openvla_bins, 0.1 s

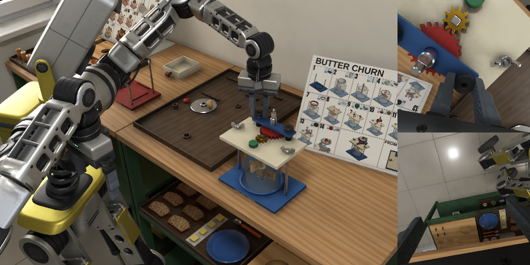R -213 100 989, 7 81 58, -71 -37 60, 110. L 175 -60 1369, 7 81 58, -93 -15 33, 24. Base. Camera 970, -7 -81 -58

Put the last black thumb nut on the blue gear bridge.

128 128 128 128 128 128 255 128 128 128 130 157 149 42 128 128 128
